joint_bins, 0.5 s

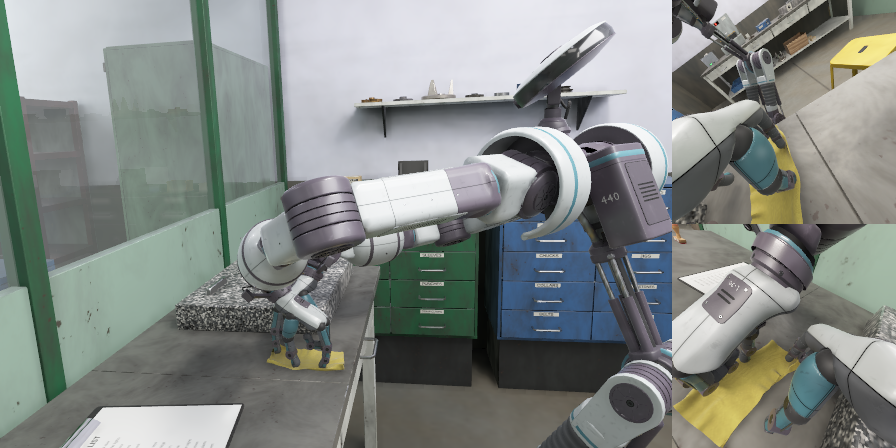R joints 89 -18 -87 69 68 -58 26, 484 523 867, -32 0 -95, 40 91 -14, 69, tips 21 -4 153, 23 117 155, 9 54 92. L joints 44 90 -45 105 114 -89 -127, 384 555 861, -3 3 -100, 72 69 0, 27, tips 20 -25 153, 22 -91 154, 9 -54 91. Torso joints 472. Camera -533 1104 1401, 80 -56 -19, -58 -81 -4

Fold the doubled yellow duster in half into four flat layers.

130 127 130 120 133 129 120 155 128 128 128 126 131 128 128 128 128 128 128 128 128 128 128 128 56 128 128 128 128 128 128 128 128 128 128
